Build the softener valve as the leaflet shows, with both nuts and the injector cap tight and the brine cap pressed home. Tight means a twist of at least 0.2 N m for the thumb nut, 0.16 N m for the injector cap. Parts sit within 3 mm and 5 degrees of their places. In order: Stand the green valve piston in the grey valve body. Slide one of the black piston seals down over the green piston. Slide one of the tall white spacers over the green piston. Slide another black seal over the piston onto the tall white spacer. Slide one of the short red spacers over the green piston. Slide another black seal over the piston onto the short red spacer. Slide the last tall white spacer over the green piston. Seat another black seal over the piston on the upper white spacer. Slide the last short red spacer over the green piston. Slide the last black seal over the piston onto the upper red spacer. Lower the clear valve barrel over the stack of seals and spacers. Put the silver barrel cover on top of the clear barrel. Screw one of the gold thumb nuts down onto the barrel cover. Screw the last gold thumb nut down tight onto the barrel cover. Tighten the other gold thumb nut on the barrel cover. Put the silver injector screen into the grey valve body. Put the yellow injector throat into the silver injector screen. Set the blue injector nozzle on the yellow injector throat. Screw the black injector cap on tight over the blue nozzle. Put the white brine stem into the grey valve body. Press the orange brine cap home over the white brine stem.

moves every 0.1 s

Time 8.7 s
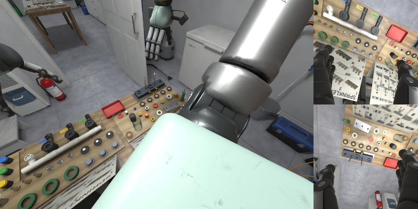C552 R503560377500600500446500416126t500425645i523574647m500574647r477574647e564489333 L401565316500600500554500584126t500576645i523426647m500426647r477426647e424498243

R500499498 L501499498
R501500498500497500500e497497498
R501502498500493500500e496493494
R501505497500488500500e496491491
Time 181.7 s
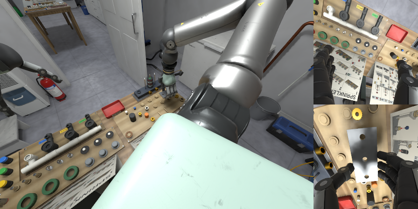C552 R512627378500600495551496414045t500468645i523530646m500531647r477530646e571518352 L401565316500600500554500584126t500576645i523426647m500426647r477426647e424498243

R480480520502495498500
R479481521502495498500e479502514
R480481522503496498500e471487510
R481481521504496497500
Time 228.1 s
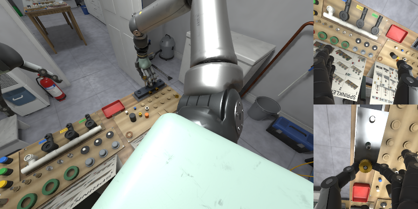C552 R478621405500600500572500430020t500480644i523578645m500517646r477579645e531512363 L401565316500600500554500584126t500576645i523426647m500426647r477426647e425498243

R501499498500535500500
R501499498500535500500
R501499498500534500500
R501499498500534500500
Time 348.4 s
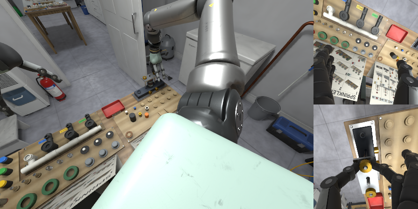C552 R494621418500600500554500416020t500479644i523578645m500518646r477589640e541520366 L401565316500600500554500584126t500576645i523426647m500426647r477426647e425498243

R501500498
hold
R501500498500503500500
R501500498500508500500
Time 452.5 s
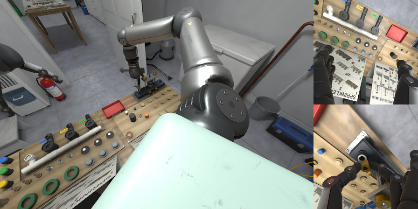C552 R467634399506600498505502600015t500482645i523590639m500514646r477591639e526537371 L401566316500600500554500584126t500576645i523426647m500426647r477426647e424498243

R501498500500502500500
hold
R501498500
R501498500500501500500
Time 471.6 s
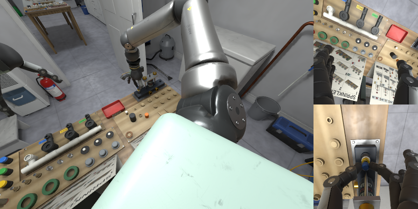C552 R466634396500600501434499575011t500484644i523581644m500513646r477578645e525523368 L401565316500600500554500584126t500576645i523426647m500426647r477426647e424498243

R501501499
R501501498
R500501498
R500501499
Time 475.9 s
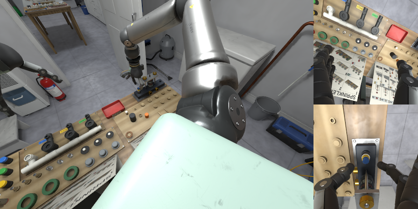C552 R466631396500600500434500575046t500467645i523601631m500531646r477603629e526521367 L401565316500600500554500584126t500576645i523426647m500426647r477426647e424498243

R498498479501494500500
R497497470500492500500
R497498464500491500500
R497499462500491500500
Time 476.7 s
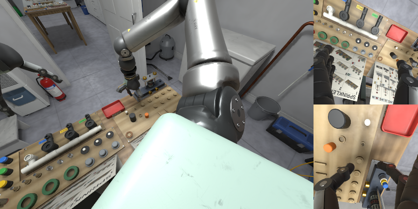C552 R464631369500600500417500556046t500467645i523601631m500531646r477603629e527518366 L401565316500600500554500584126t500576645i523426647m500426647r477426647e424498243

R497498461500490500500
R496497462500490500500
R496499462500491500500
R496504464500491500500
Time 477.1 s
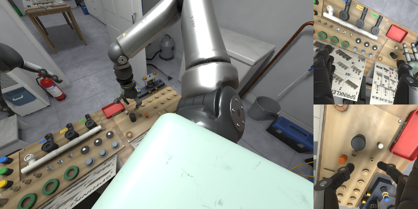C552 R462630353500600501410499543046t500467645i523601631m500531646r477603629e522515365 L401565316500600500554500584126t500576645i523426647m500426647r477426647e425498243

R497509468499492500500
R498512480499495500500
R500512493
R501507499
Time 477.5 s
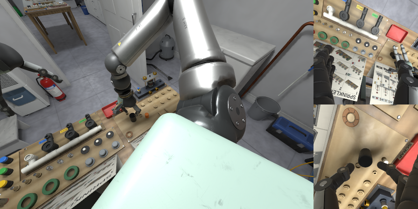C552 R462635344500600500406500535047t500467645i523601631m500531646r477603629e516516365 L401565316500600500554500584126t500576645i523426647m500426647r477426647e425498244

hold
hold
R500499498
R500500498t500501500i500502498m500499500
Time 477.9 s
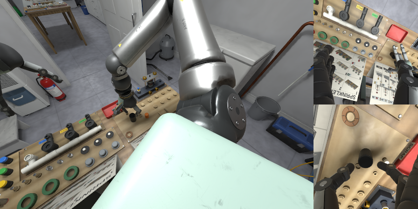C552 R462636344500600500407500536047t500467645i523601631m500531646r477603629e516516365 L401565316500600500554500584126t500576645i523426647m500426647r477426647e425498243

R500503499t500502500m500496500
R501506499t500506499i500499501m500491499r500497503
R501510499t500501500i500502498m500500501r500500499
R501511499i500503497m500502500r500500499
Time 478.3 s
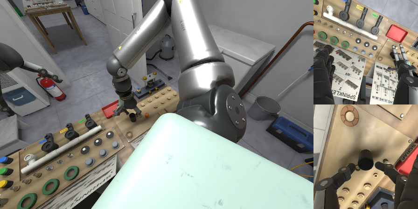C552 R462639344500600500407500536038t500470644i523600632m500526646r477601631e514518365 L401565316500600500554500584126t500576645i523426647m500426647r477426647e425498243

R500509499m500504501r500502498
R500506498
Ri500504496
hold
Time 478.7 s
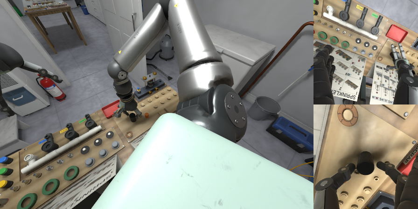C552 R462642344500600500407500536043t500469645i523600631m500530647r477603629e513520366 L401565316500600500554500584126t500576645i523426647m500426647r477426647e425498243

hold
R501500499t500503500i500503498m500496500
Rt500504500m500494500
Rt500504500
R500499499t500504500m500494500
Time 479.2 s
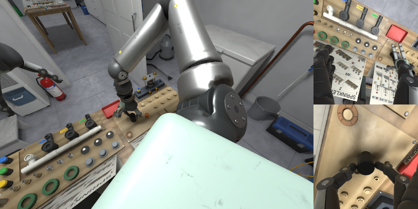C552 R462643344500600500407500536035t500472645i523602630m500525647r477603629e513520366 L401565316500600500554500584126t500576645i523426647m500426647r477426647e425498243

Rt500504500m500494500
Rt500504500
Rt500503499i500499501m500494498r500499501
Rt500507498i500494505m500488496r500494505
R500496499t500510497m500483494
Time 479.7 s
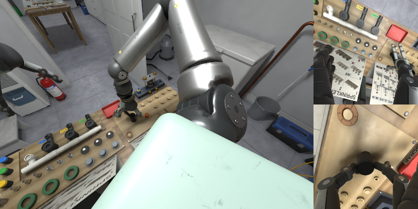C552 R462643344500600500407500536031t500473645i523601630m500523647r477602630e513520366 L401565316500600500554500584126t500576645i523426647m500426647r477426647e425498243

R500493499i500494505r500494505
R500490499t500512497i500494505m500484494r500494505
R500488498i500494505r500494505
R500487498i500493505r500493505
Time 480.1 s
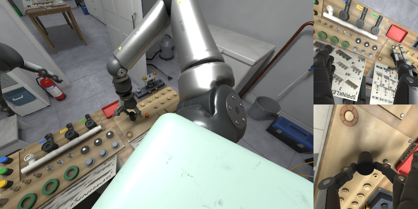C552 R462638344500600500407500536030t500474645i523593637m500522646r477594637e514518365 L401565316500600500554500584126t500576645i523426647m500426647r477426647e425498243

R500488499t500511497i500494504r500493504
R500491499r500494504
R500494499i500496502r500494504
Ri500496502r500493504
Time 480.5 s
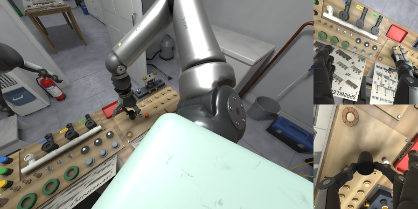C552 R461635344500600500407500536030t500474645i523587641m500522646r477586641e516516365 L401565316500600500554500584126t500576645i523426647m500426647r477426647e425498243

Ri500496502r500496502
R501499499i500495503
Ri500495502r500498501
R501498499
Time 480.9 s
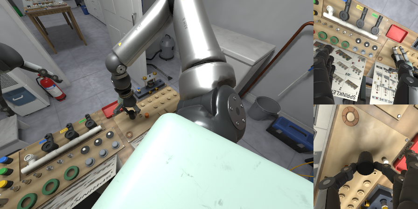C552 R462635344500600500407500536030t500474645i523581644m500522646r477582643e516516364 L401565316500600500554500584126t500576645i523426647m500426647r477426647e425498243

R502493504
R502487510i500497501r500498501
R502482515500499500500
R502478518
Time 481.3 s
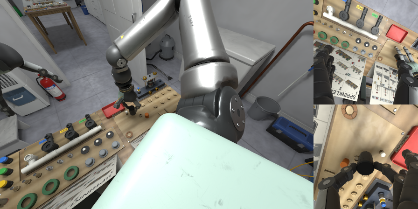C552 R462629350500600499406500535030t500474645i523578645m500522646r477580644e521514364 L401565316500600500554500584126t500576645i523426647m500426647r477426647e425498243

R503477520e516496499
R503478521501499500500
R502484524
R502490527
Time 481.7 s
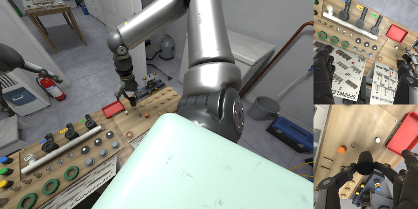C552 R463622360499600500406499534030t500474645i523578645m500522646r477580645e528512364 L401565316500600500554500584126t500576645i523426647m500426647r477426647e424498243

R503494529
R504496530
R503496529
R503496528
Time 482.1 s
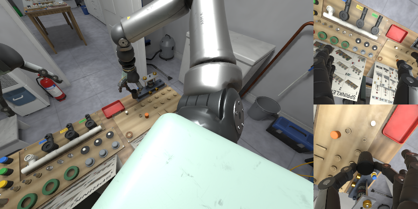C552 R464620374499600500406500534030t500474645i523578645m500522646r477580645e530513364 L401565316500600500554500584126t500576645i523426647m500426647r477426647e424498243

R503496528
R503497529
R503497530
R503497530
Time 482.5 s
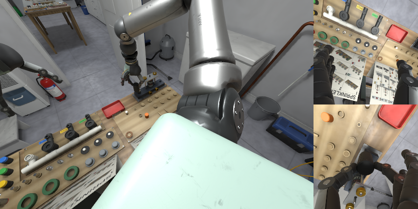C552 R465620387500600500406500534030t500474645i523578645m500522646r477580645e530514364 L401565316500600500554500584126t500576645i523426647m500426647r477426647e424498243

R503499528
R502501526
R502506515
R501509504
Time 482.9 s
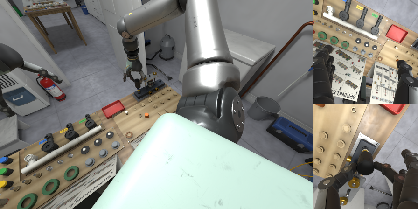C552 R466622397500600500406500534030t500474645i523578645m500522646r477580645e527515364 L401565316500600500554500584126t500576645i523426647m500426647r477426647e424498243

R501506498
hold
hold
hold
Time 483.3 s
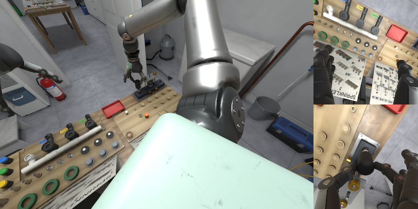C552 R466623396500600500406500534030t500474645i523578645m500522646r477580645e527516365 L401565316500600500554500584126t500576645i523426647m500426647r477426647e424498243

R500502499
R500504498
R501506498
R501507497
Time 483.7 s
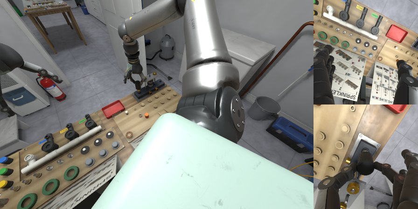C552 R466625396500600500406500534030t500474645i523578645m500522646r477580645e526517365 L401565316500600500554500584126t500576645i523426647m500426647r477426647e424498243

R501508497
R500508498
R500508499
R500508499
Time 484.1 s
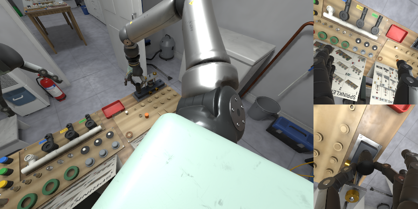C552 R466630396500600500406500534030t500474645i523578645m500522646r477580645e525518366 L401565316500600500554500584126t500576645i523426647m500426647r477426647e424498243

R500508499
R501507498
R501506498
R500503498
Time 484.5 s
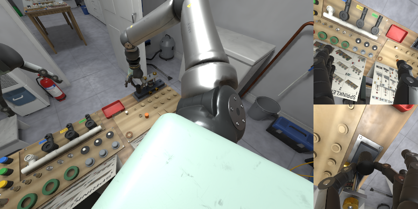C552 R466633396500600500406500534030t500474645i523578645m500522646r477580645e524520367 L401565316500600500554500584126t500576645i523426647m500426647r477426647e424498243

hold
R500499499
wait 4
R501500499
hold
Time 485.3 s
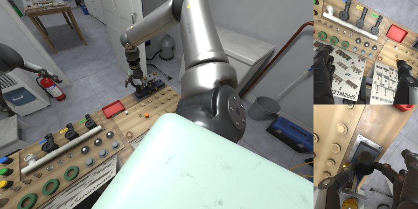C552 R466633396500600500406499534030t500474645i523578645m500522646r477580645e524521367 L401565316500600500554500584126t500576645i523426647m500426647r477426647e424498243

R501501499
hold
R501500498
R500500498
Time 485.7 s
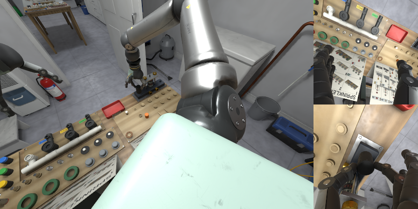C552 R466634396500600500406499534030t500475645i523578645m500522646r477580645e524521367 L401565316500600500554500584126t500576645i523426647m500426647r477426647e424498243

R501500498
R501500498
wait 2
R500500499500504500500
R500500499500508500500
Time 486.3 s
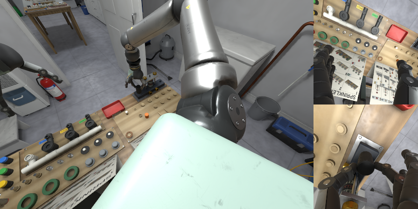C552 R466635396500600500406499534030t500475645i523578645m500522646r477580645e524521367 L401565316500600500554500584126t500576645i523426647m500426647r477426647e424498243

R500500498500512500500
R500500498500515500500
R500500498500517500500
R500500498500517500500
